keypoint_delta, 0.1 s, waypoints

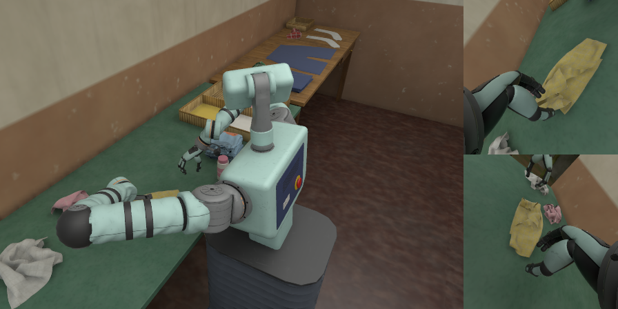R -149 876 1054, 0 100 0, -97 0 -25, 40, tips 13 13 105, 18 65 105, 3 65 105. L -349 881 836, 0 100 0, 42 0 -91, 34, tips 12 -16 105, 18 -62 105, 3 -62 106. Base. Camera 1016, 1 60 80, 100 -2 0

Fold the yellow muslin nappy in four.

R500499501505500500496500498t500501500i500500500m500500500 L499500501500500503503500495t500498500i500500500m500501500 B500501500
